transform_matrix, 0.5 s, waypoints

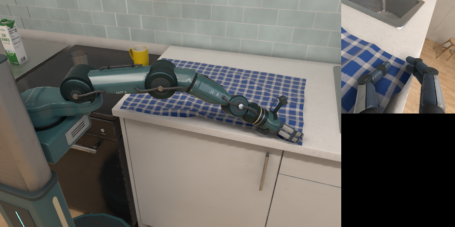R 318 -743 76, 29 -82 -49, -87 -44 22, 30, tips 0 -22 122, 10 22 123, -10 22 124. Camera -503 -665 699, 75 31 -58, 36 -93 -4
matrix: 0.401 -0.869 0.291 0.318 -0.364 -0.443 -0.819 -0.743 0.841 0.222 -0.494 0.076; gripper: 0.030; thumb: 0.000 -0.022 0.122; index: 0.010 0.022 0.123; middle: -0.010 0.022 0.124

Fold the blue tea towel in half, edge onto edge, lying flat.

matrix: 0.403 -0.869 0.288 0.317 -0.369 -0.442 -0.818 -0.742 0.838 0.223 -0.498 0.070; gripper: 0.032; thumb: 0.000 -0.023 0.123; index: 0.010 0.023 0.123
